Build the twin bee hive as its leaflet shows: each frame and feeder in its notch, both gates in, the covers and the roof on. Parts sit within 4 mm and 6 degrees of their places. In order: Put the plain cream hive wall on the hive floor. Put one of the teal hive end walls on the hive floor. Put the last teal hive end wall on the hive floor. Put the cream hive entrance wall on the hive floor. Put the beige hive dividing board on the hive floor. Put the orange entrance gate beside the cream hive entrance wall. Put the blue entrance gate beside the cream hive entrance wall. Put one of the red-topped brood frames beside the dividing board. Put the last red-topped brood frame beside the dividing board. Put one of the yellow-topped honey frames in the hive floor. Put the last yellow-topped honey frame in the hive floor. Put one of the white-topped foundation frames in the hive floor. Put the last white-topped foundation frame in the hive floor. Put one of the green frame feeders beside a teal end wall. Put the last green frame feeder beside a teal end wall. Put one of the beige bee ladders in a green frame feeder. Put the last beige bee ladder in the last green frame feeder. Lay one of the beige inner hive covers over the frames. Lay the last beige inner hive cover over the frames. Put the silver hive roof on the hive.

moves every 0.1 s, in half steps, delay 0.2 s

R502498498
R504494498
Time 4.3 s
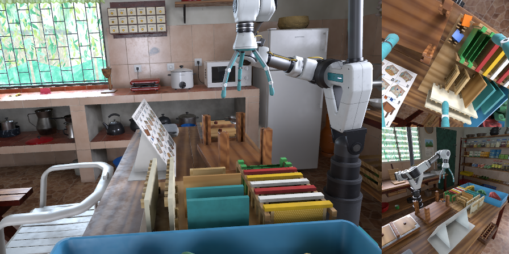C514 R542533508498600503504503400175t500404700i583548700m417548700e559500590

R504482498e504488498
R506466498e508470498
R506448498500500502500e512452496
R506434498e516440496
R504426498e518434494
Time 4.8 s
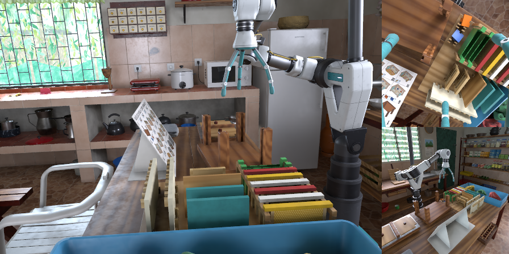C514 R542531509498600503504503400175t500404700i583548700m417548700e559499590

R502436498e514442494
R500440498e512442494
R502444498e510446496
R502440498e510442494
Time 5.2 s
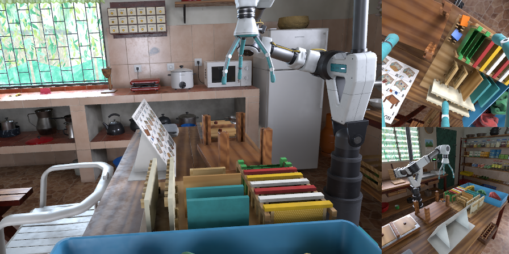C514 R543521509497600503504503400175t500404700i583548700m417548700e562489589

R502442498e510444496
R502448498e508450496
R502452498e506454496
R502454496e506454496
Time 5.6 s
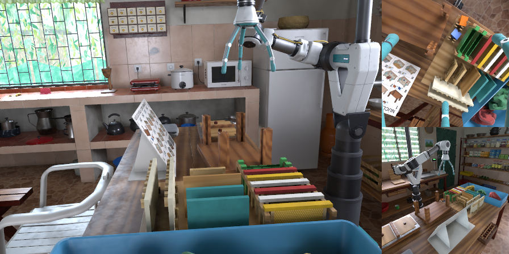C514 R543512509497600503504503400175t500404700i583548700m417548700e564480589

R502454496e504456496
R502452496e504452498
R502454498e502452500
R500462498e502458502
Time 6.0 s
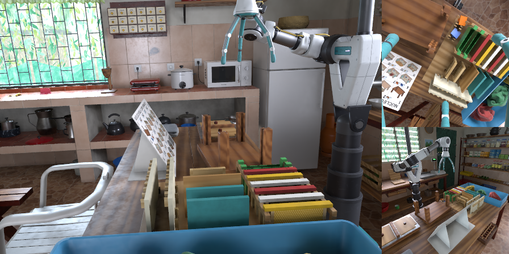C514 R543504508497600503504503400175t500404700i583548700m417548700e565472588

R502476498e500474500
Re500486502
R502494498500500498500
hold
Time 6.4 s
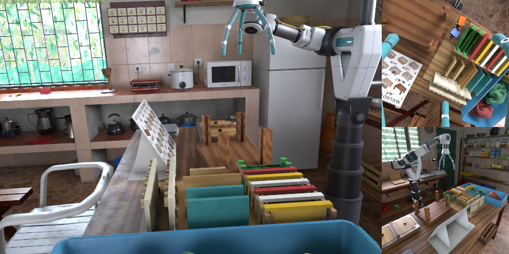C514 R542498508497600503504503400175t500404700i583548700m417548700e565465589

hold
hold
hold
B502503501
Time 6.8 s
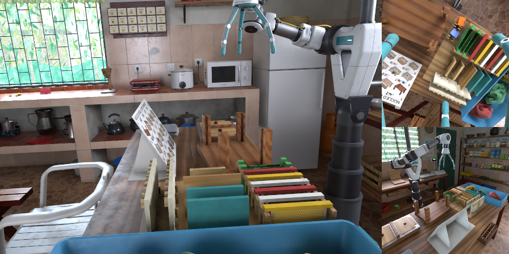C514 R542498508498600503504503400175t500404700i583548700m417548700e565465589

B505509502
B508517503
B512524505
B516531506
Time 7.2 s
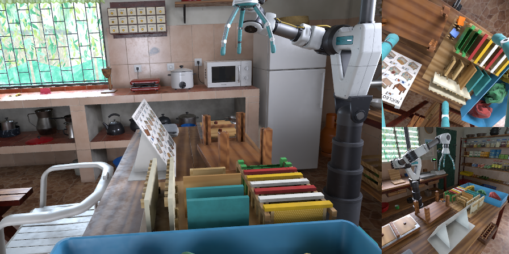C514 R542498508498600502505502400175t500404700i583548700m417548700e564465587

B519538508
B522544509
B524549510
B527553511
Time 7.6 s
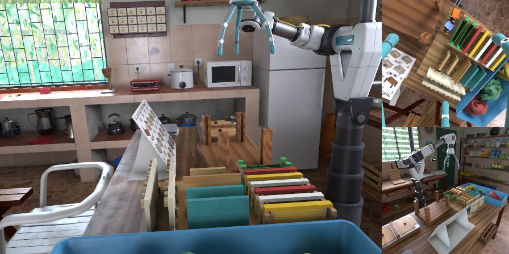C514 R537498492498600502506502400175t500404700i583548700m417548700e559464571

B529557512
B531561513
B532564514
B533566514
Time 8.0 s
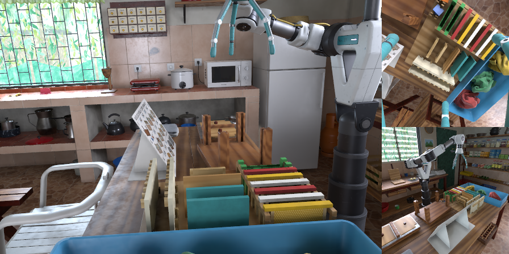C514 R530498466498600502510503400175t500404700i583548700m417548700e549464546

B533567514
B534568514
B534567514
B533565514
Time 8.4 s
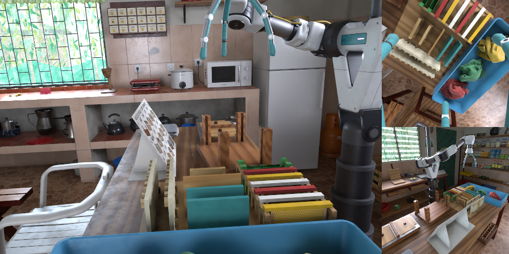C514 R522498432498600502513503401175t500404700i583548700m417548700e537465513

B531562513
B530559513
B528556512
B526552511
